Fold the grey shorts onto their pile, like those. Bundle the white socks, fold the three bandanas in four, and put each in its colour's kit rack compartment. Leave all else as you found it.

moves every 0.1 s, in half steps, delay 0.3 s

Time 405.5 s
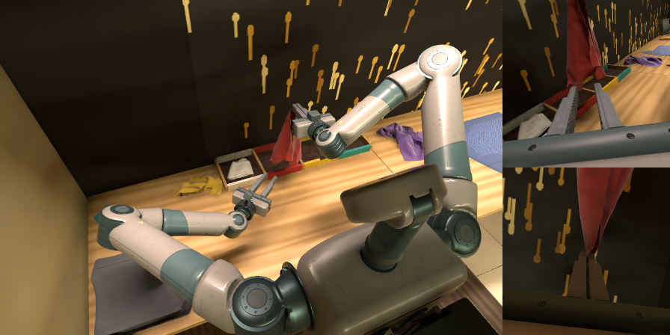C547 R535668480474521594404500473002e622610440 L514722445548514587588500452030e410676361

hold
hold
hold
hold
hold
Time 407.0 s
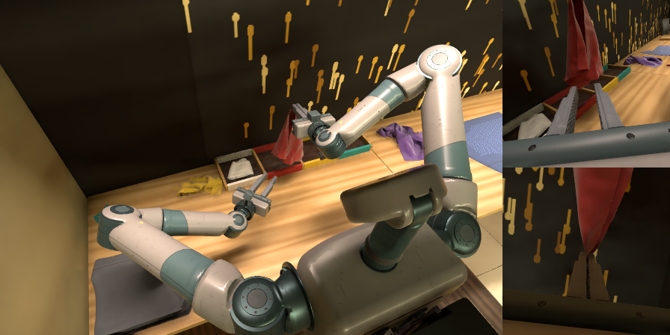C547 R535668480474521594404500473002e622610440 L514722445548514587588500452030e410676361

hold
hold
hold
hold
hold
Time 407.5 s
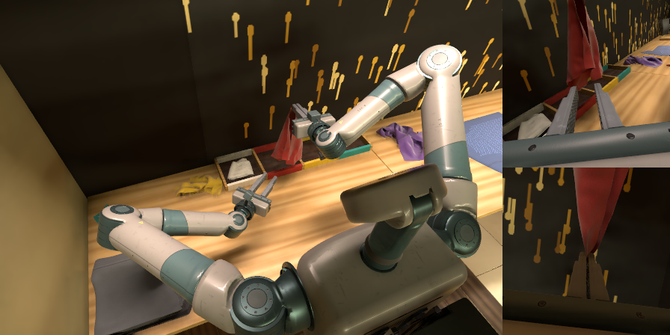C547 R535668480474521594404500473002e622610440 L514722445548514587588500452030e410676361

hold
hold
hold
hold
hold
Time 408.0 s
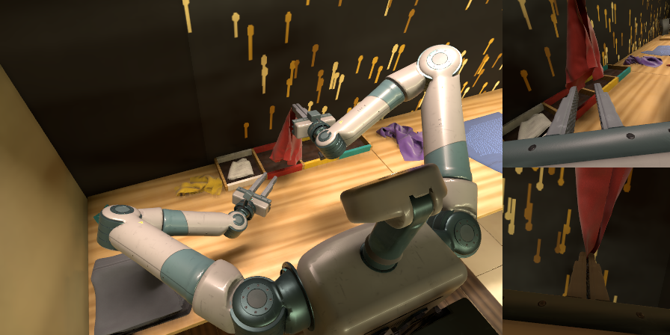C547 R535668480474521594404500473002e622610440 L514722445548514587588500452030e410676361

hold
hold
hold
hold
hold
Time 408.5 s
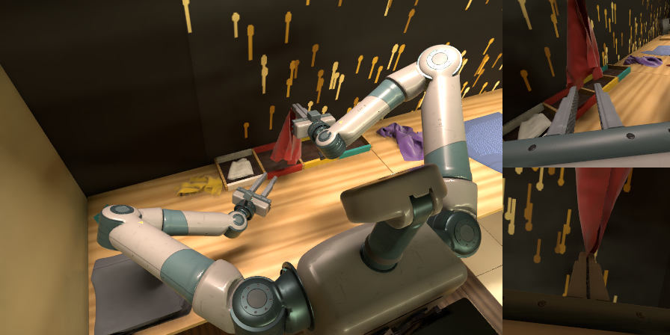C547 R535668480474521594404500473002e622610440 L514722445548514587588500452030e410676361

hold
hold
hold
hold
hold
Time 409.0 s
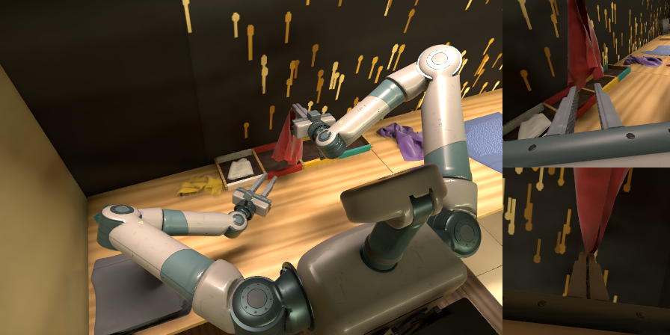C547 R535668480474521594404500473002e622610440 L514722445548514587588500452030e410676361

hold
hold
hold
hold
hold
